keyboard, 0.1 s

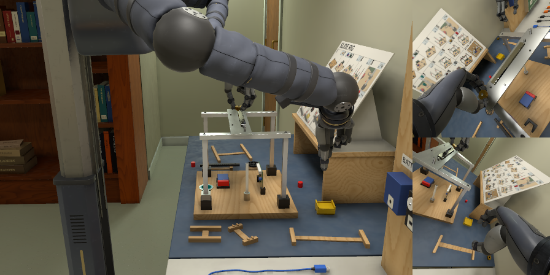R 262 329 856, 4 99 13, 29 -14 95, 44, tips 15 18 124, 24 76 125, 6 76 125, -10 40 66, -21 39 60. L 94 288 1220, 0 100 0, -92 0 39, 18, tips 14 -30 124, 24 -63 125, 6 -64 125, -10 -43 56, -22 -42 50. Base. Camera 1362, -1 30 95, 100 2 0

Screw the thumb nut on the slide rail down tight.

L> e3 x15
